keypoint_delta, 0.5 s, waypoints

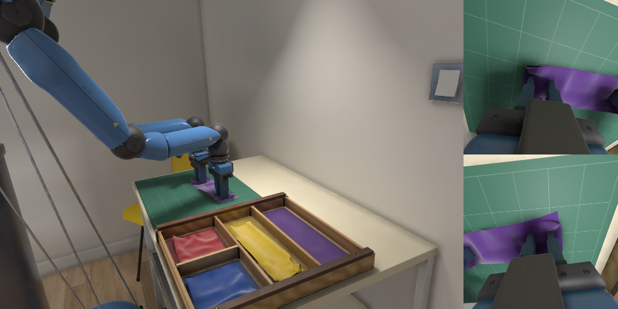R -66 479 1035, 0 100 0, 49 0 -87, 27. L -157 478 1188, 1 100 1, 49 0 -87, 28. Base. Camera 1286, -2 31 95, 100 7 0

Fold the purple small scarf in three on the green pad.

R503504494495500508505500491 L497504506503500492494501508 B500500500
